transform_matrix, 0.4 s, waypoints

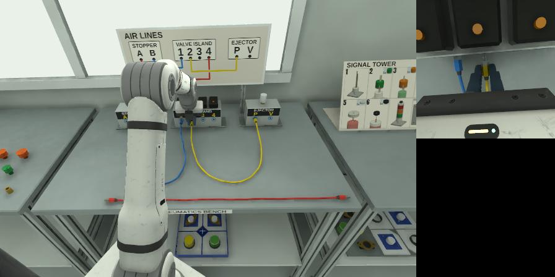R 644 279 59, 26 15 -95, 50 -86 0, 13. Base. Camera -14 -224 648, 65 41 -64, 51 -86 -4
matrix: 0.825 0.503 0.257 0.644 0.479 -0.864 0.153 0.279 0.299 -0.003 -0.954 0.059; gripper: 0.013
base: 0.000 0.000 0.000

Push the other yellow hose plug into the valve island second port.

matrix: 0.822 0.507 0.259 0.655 0.482 -0.862 0.157 0.286 0.303 -0.004 -0.953 0.059; gripper: 0.000
base: 0.000 0.000 0.001
